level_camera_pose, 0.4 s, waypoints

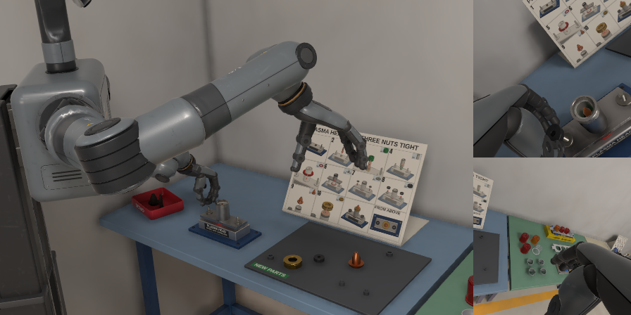R 144 414 1038, 0 100 0, 99 0 16, 96, tips 17 -13 122, 29 106 123, 6 107 125, -18 107 121. L -140 761 1654, 0 100 0, -65 0 -76, 21, tips 16 -27 123, 25 -64 125, 6 -65 124, -14 -43 57. Camera 853, -2 35 93, 100 7 0
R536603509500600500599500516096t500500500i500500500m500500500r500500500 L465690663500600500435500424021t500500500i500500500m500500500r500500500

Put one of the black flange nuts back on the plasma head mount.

R536603510500600500599500516096 L465693663500600500435500424007t501488497i499507499m500505498
